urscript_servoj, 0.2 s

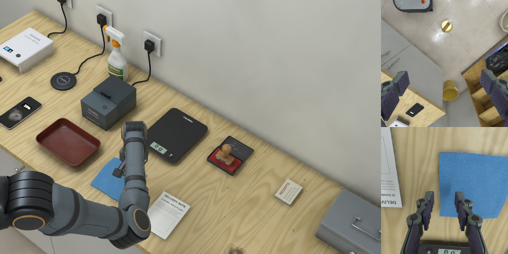R joints 5 42 84 43 -91 35, 444 -455 58, 1 2 -100, 62 78 2, 34. L joints -2 134 119 129 -69 22, 401 335 399, 0 0 -100, 0 100 0, 106. Torso joints 899. Camera -559 -385 1431, 65 -16 -74, -15 -99 7
servoj([0.0903, 0.7346, 1.4724, 0.7494, -1.5800, 0.6092]) # right
rq_move(173) # right
servoj([-0.0273, 2.3347, 2.0786, 2.2563, -1.2010, 0.3864]) # left
rq_move(0) # left
set_torso([0.899])

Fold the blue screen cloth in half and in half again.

servoj([0.1044, 0.6793, 1.3810, 0.6760, -1.5300, 0.5604]) # right
servoj([-0.0288, 2.3384, 2.0782, 2.2591, -1.1998, 0.3850]) # left
